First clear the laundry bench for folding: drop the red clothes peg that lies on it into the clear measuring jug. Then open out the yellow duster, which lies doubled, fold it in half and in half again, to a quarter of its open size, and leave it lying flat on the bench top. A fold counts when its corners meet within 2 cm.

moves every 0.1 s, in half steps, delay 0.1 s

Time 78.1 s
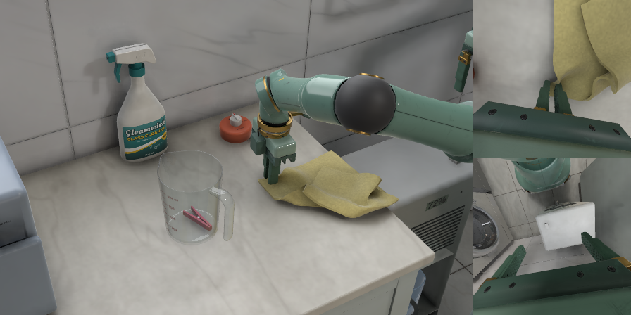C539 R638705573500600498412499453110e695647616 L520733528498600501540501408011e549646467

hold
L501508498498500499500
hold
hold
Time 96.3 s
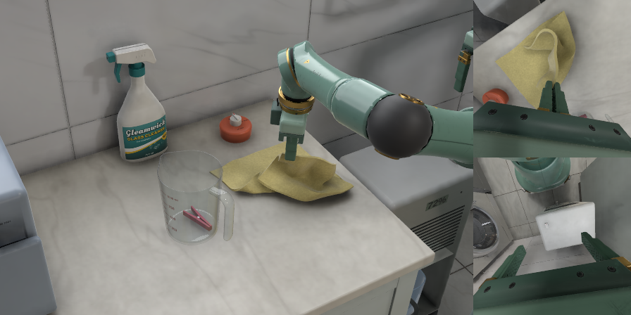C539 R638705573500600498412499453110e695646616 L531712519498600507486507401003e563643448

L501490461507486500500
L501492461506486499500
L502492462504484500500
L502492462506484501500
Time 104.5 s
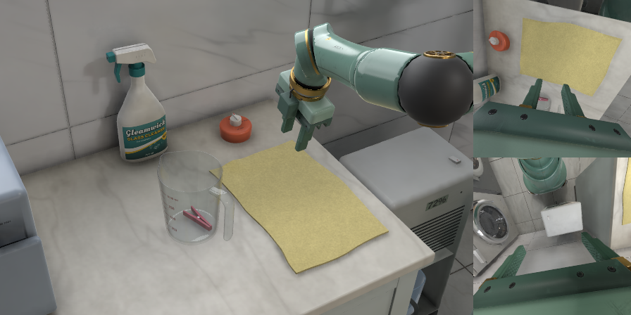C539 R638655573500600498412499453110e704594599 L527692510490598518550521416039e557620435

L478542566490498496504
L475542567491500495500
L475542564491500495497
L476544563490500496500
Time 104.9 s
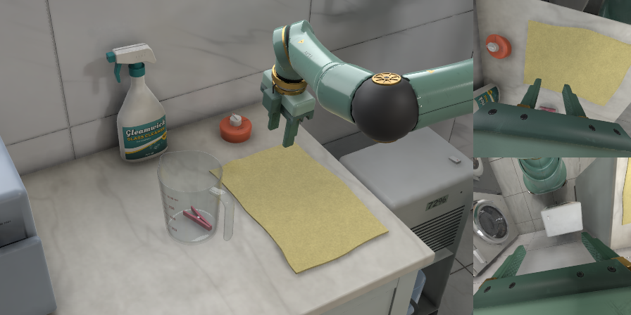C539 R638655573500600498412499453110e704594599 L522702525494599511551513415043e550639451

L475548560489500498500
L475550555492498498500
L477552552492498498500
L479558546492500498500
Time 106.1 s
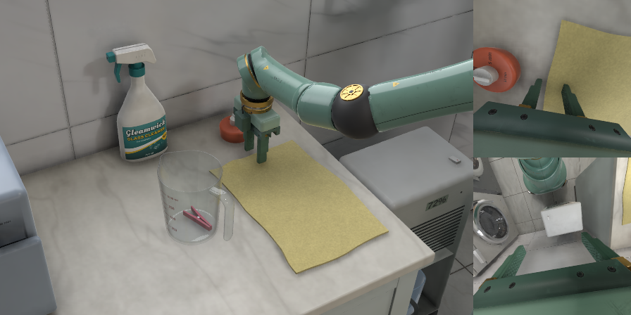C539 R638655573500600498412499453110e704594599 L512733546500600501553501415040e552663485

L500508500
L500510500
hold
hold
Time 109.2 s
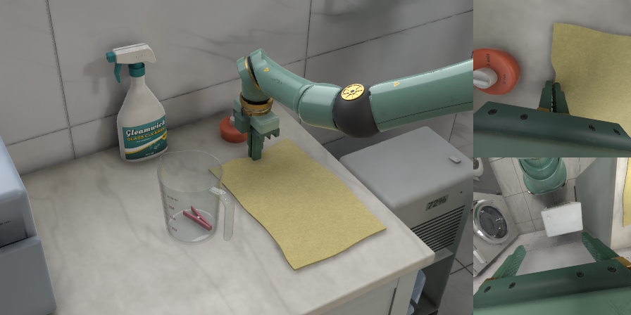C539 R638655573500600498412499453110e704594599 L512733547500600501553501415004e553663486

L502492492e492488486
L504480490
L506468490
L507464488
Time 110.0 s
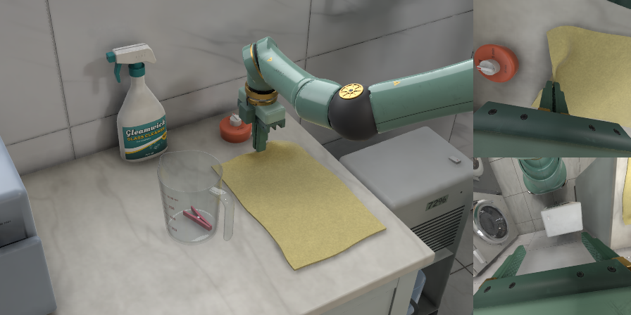C539 R638655573500600498412499453110e704594599 L515723542498600501552502415003e549657475

L515478476504500500500
L517480473
L519484469502500501500
L518486467502500501500
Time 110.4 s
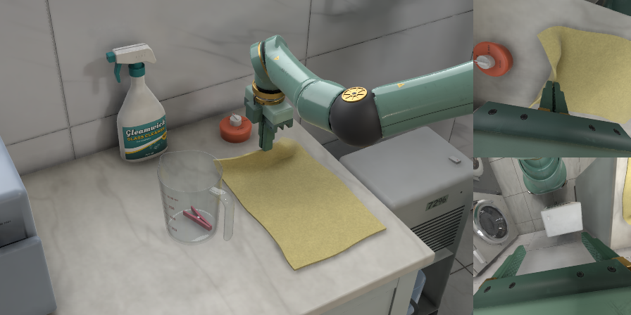C539 R638655573500600498412499453110e704594599 L518719536497600504552505415000e549652466

L518488467503500499500
L520488468504500500500
L521490466503500502500
L518494467503500502500
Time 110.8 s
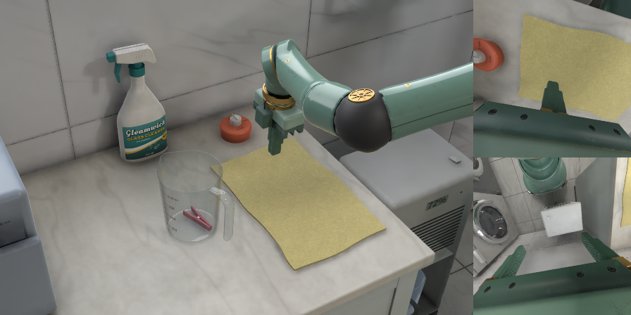C539 R638655573500600498412499453110e704594599 L522716529496600506552508415000e549646456

L517498468
L516500470504500500500
L516502470506500501500
L519504469505502503500
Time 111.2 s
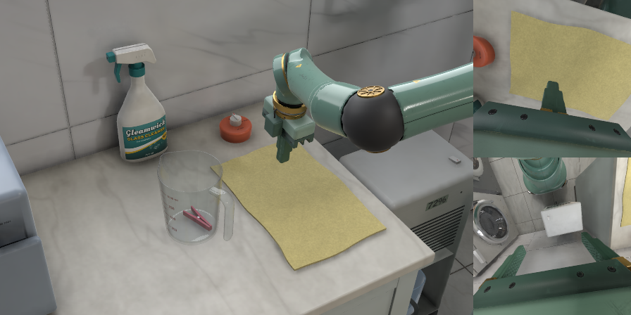C539 R638655573500600498412499453110e704594599 L526716522494599510552511415000e550640449

L519504469505502503500
L519502469506500501500
L517504468506500501500
L517504468505500503500
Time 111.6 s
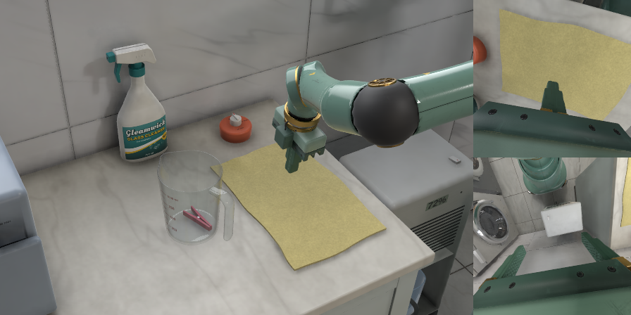C539 R638655573500600498412499453110e704594599 L530717515492599514551516416000e552632443

L520504468503500502500
L519504469503502502500
L519506469505502503500
L516506470505500503500
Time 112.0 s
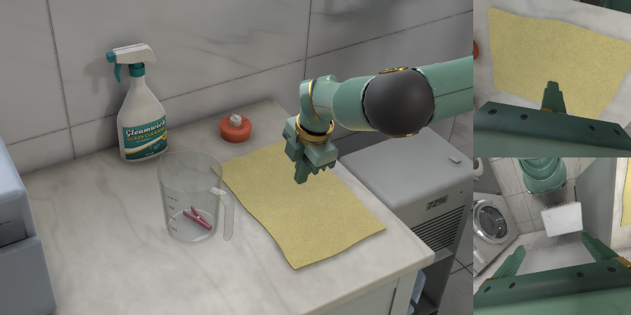C539 R638655573500600498412499453110e704594599 L534718508490598517550520416000e555625439

L517506468506500501500
L519506469506500501500
L518506471505500503500
L518508471505500503500
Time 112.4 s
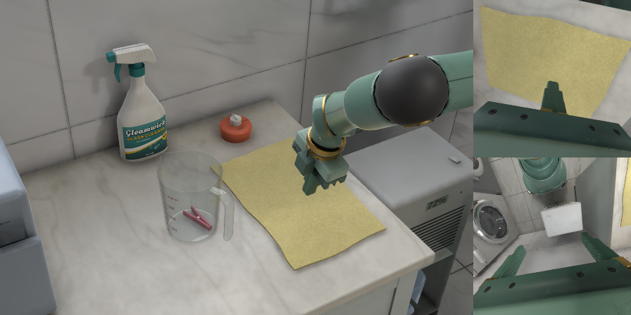C539 R638655573500600498412499453110e704594599 L538720502488597522550525417000e557619436

L521508470505500503500
L519510469505502503500
L516510470505502503500
L515512472505500503500
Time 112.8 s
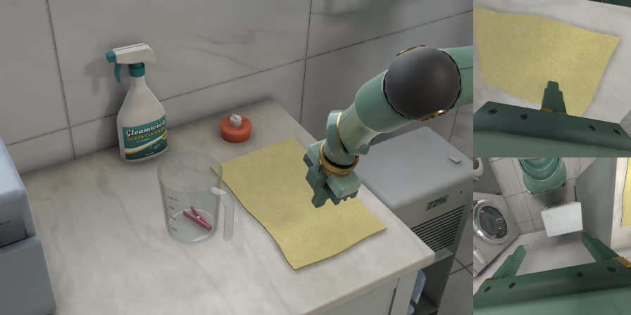C539 R638655573500600498412499453110e704594599 L542722495485596526548529417000e559615434

L517512473505500503500
L518512471505500503500
L516514470505500503500
L512510477
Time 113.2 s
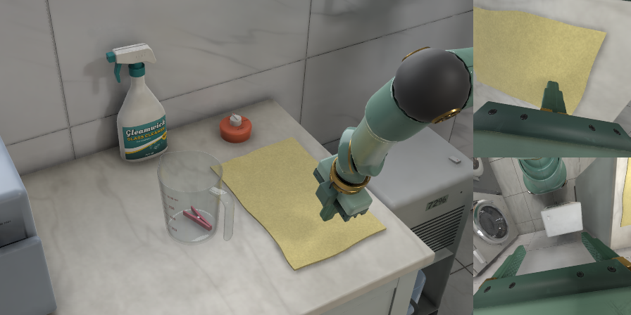C539 R638655573500600498412499453110e704594599 L546725489483594529547534419000e562615431

L509506485502500501500
L505504491
hold
hold
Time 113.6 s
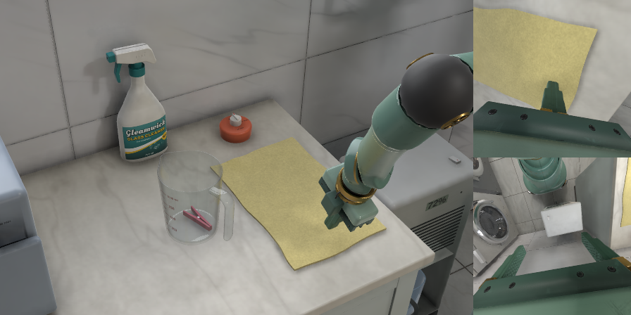C539 R638655573500600498412499453110e704594599 L547726487482594530547535419000e562615429

hold
L494490510497500498514
L484480523493500496500
L474474538488500493500
L469470551484498492507
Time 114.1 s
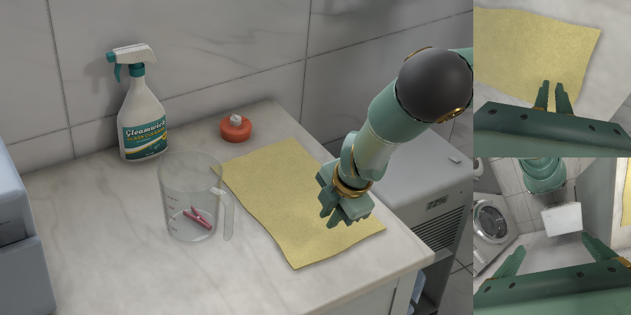C539 R638655573500600498412499453110e704594599 L544723490484595527548531418014e560613434

L469476558483498490500
L469484558485500491503
L468492563486500492500
L467498564488498493503
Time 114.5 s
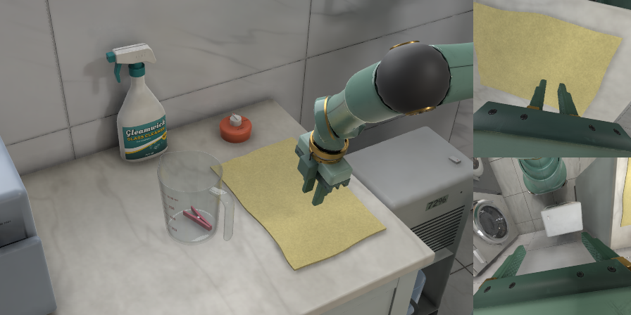C539 R638655573500600498412499453110e704594599 L537719503491599515550517415024e555622440

L466502566488498493500
L466504563489500495503
L466506563489500495500e487596555
L467506564489500495503e489586571
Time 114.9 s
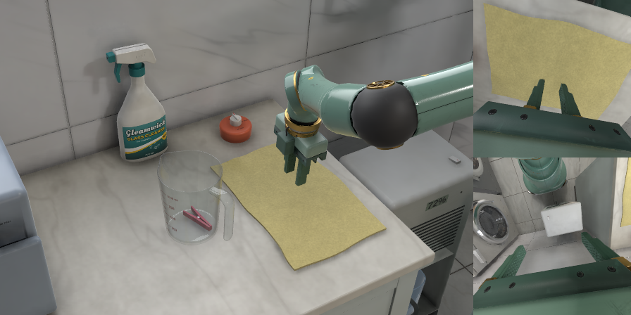C539 R638655573500600498412499453110e704594599 L529720517497600506551507414030e551643449

L467506569487500494500
L466510566486500496503
L466510566488500497500
L467510562489498498500
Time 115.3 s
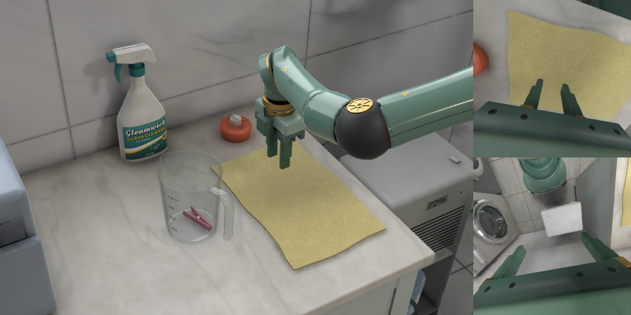C539 R638655573500600498412499453110e704594599 L522722532503600497551496414036e550658469

L468516560491498499500
L469522558
L473524547
L478524531500500504504
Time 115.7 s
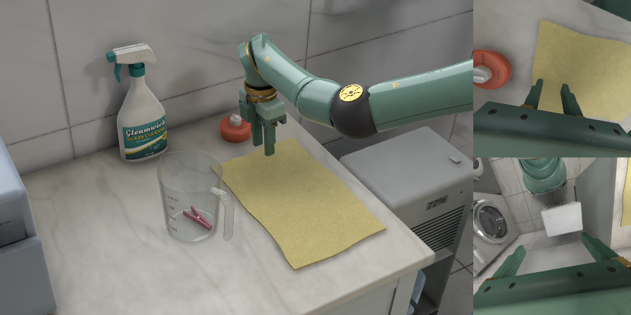C539 R638655573500600498412499453110e704594599 L515726546506599492552490415036e553662490

L486526515
L493526503
L497524498501500503497
L498520499
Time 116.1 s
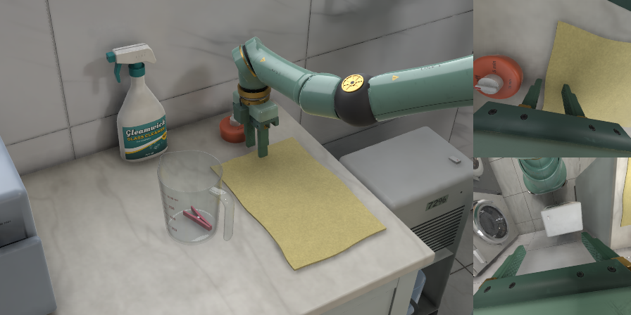C539 R638655573500600498412499453110e704594599 L513732549505600492552490415039e555664495

L498514499
L498508499
hold
hold
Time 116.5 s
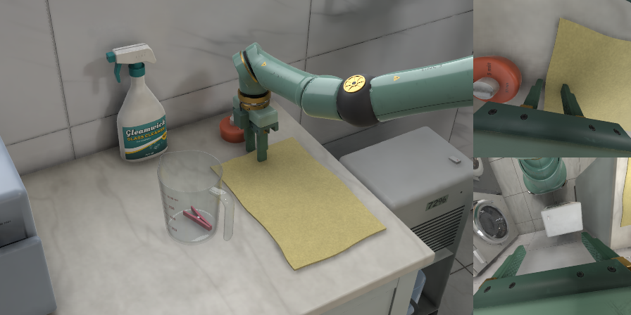C539 R638655573500600498412499453110e704594599 L513734549504600492552491415037e555665496

L499508497498500499497
L500508496497500498493
L501508494
L502508492496500500495
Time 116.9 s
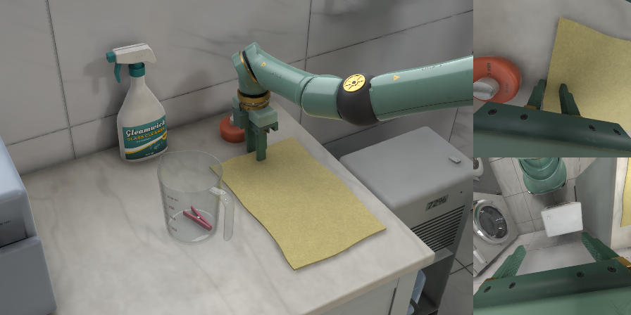C539 R638655573500600498412499453110e704595599 L513734549505600491552490415030e555664496

hold
L501508494497500498494
L500508496
L501506498497500498495
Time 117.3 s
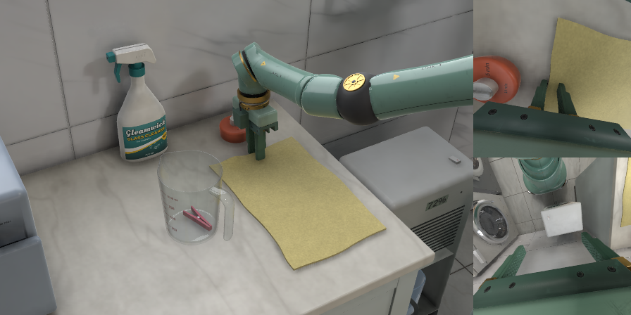C539 R638655573500600498412499453110e704594599 L513734548506599490552489415021e556664498

L500506500
L497506501498500499494
L497506501
L496506502499500502494
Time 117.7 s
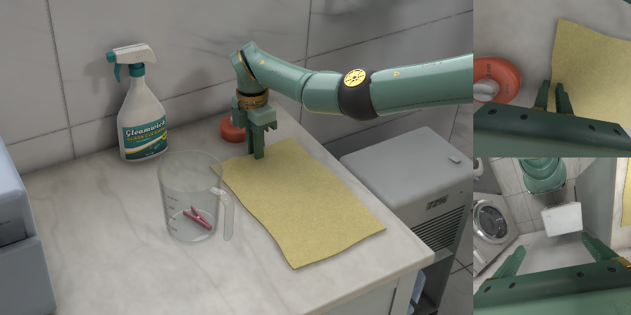C539 R638655573500600498412499453110e704594599 L513734549507599489551487415015e556664500

hold
L498506503
L497506505
L495504504502500501494
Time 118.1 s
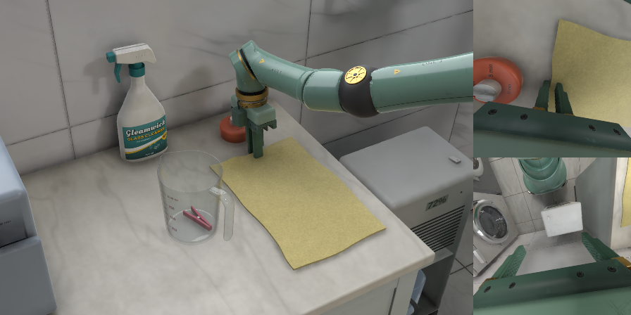C539 R638655573500600498412499453110e704594599 L512734550507599488551487415013e557663502

L495504504
L496508502499500502495
L498506503499500502495
hold
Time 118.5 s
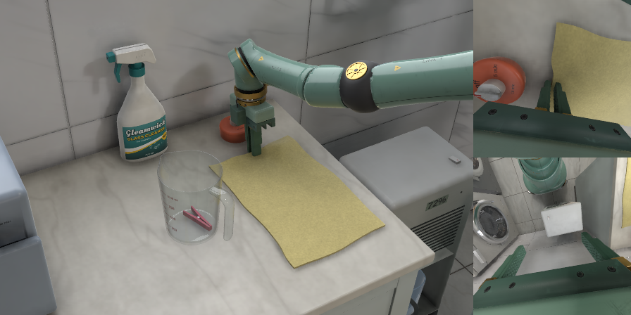C539 R638655573500600498412499453110e704594599 L512733550507599488551486415008e557662505

L497508501
hold
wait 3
L499504502
L499498502
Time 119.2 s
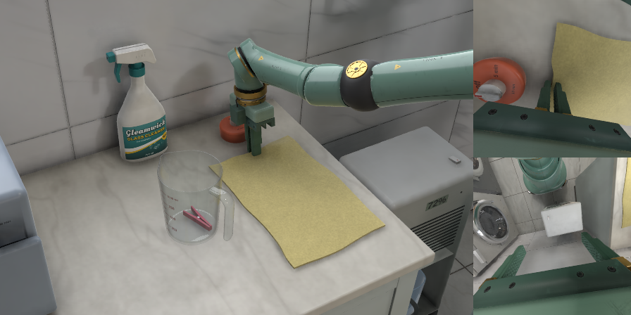C539 R638655573500600498412499453110e704594599 L512733550507599488551486415008e557662505

L498492499
L499486497
L500484496503498502500
L500484496
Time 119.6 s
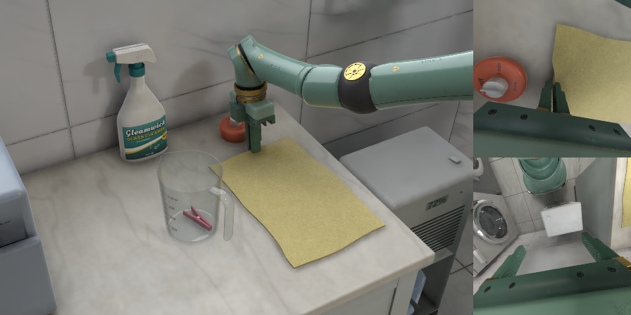C539 R638655573500600498412499453110e704594599 L512731550506599488551486415005e556662502

L501482494503500502500
L502482492505500503500
L505482489505500503500
L506482487505500503500
